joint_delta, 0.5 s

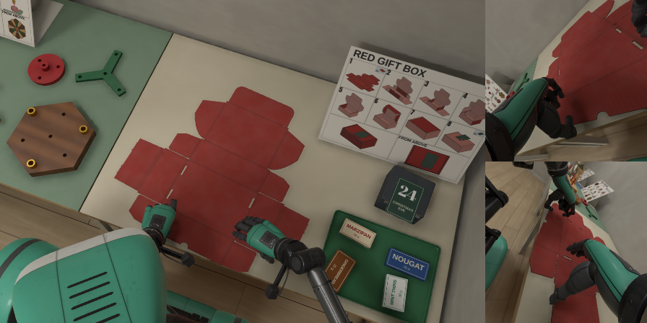R joints -10 80 5 134 99 -46 -42, 367 -180 39, 7 13 -99, 30 94 15, 96, tips 15 -12 123, 21 106 124, 4 106 125, -13 107 122, -28 104 102. L joints 21 24 -59 142 -25 -110 56, 349 60 16, 13 10 -99, -98 -12 -14, 26, tips 16 -18 107, 17 -75 108, 6 -43 74, -10 -40 66, -22 -39 60. Torso joints 180. Base. Camera 91 -219 1226, 38 12 -92, 34 -94 2

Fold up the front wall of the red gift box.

R619465372448497474461500t501501500i500500500m500500499r500500500l500500500 L433447515464423524478501t500500500i500500499m500500500r500500499l500500500 B500500500
